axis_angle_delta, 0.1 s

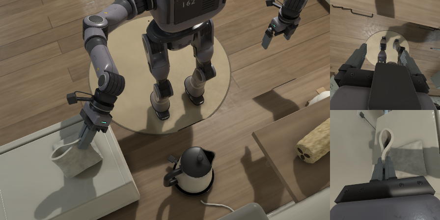R 587 -633 1266, 38 -71 -59, -91 -19 -36, 8. L 458 184 1166, 0 0 -100, 0 -100 0, 94. Camera 979 -523 2121, -41 17 -90, 42 91 -2

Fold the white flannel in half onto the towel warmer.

right position: -2.2 -0.4 -2.0; rotation: 0.17 -0.81 -0.56 7.0; gripper: 0.6
left position: 0.0 0.0 0.0
